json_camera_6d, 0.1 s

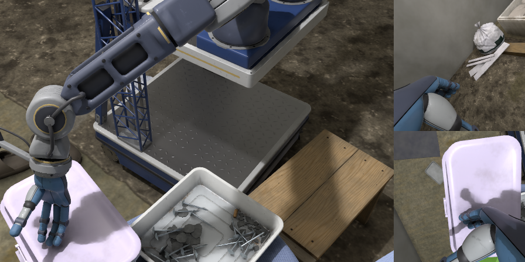R -277 174 734, -29 91 -29, 14 34 93, 81, tips 13 -11 103, 18 88 105, 3 92 105, -10 90 102. L 704 -353 1089, 0 70 71, -80 -43 42, 81, tips 13 10 103, 18 -89 104, 3 -89 105, -11 -90 102. Camera 1321, 0 -70 -71
{"right": {"position": [-0.277, 0.174, 0.734], "rotation": [-0.947, -0.230, 0.225, 0.139, 0.337, 0.931], "gripper": 0.081, "thumb": [0.013, -0.011, 0.103], "index": [0.018, 0.088, 0.105], "middle": [0.003, 0.092, 0.105], "ring": [-0.010, 0.090, 0.102]}, "left": {"position": [0.704, -0.353, 1.089], "rotation": [-0.600, 0.570, -0.562, -0.800, -0.430, 0.418], "gripper": 0.081, "thumb": [0.013, 0.010, 0.103], "index": [0.018, -0.089, 0.104], "middle": [0.003, -0.089, 0.105], "ring": [-0.011, -0.090, 0.102]}}

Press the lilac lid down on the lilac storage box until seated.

{"right": {"position": [-0.251, 0.161, 0.739], "rotation": [-0.947, -0.231, 0.224, 0.138, 0.338, 0.931], "gripper": 0.081, "thumb": [0.013, -0.012, 0.103], "index": [0.018, 0.089, 0.104], "middle": [0.004, 0.090, 0.105], "ring": [-0.011, 0.090, 0.102]}, "left": {"position": [0.704, -0.353, 1.089], "rotation": [-0.600, 0.570, -0.562, -0.800, -0.429, 0.419], "gripper": 0.081, "thumb": [0.013, 0.010, 0.103], "index": [0.018, -0.089, 0.104], "middle": [0.003, -0.089, 0.105], "ring": [-0.011, -0.090, 0.102]}}
